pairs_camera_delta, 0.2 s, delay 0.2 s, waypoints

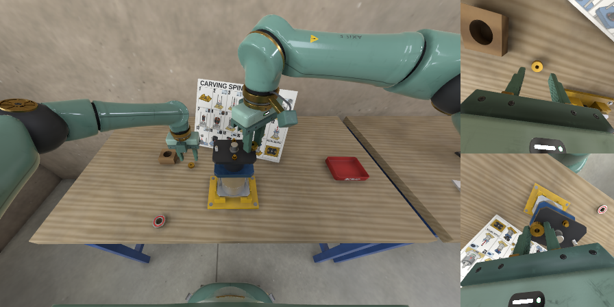R 58 -25 405, 0 67 74, -77 47 -42, 27. L -170 17 634, 0 67 74, 100 -1 1, 48. Base. Head 0 48. Camera 546, 0 -67 -74

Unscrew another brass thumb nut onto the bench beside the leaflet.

R: position x=+0 y=+1 z=+0 rotation rx=-0.1 ry=-34.6 rz=-38.8 grip=-27 | L: position x=+0 y=+0 z=+0 rotation rx=+0.4 ry=+0.0 rz=+0.0 | base forward=+0 left=+0 turn_left=+0.0
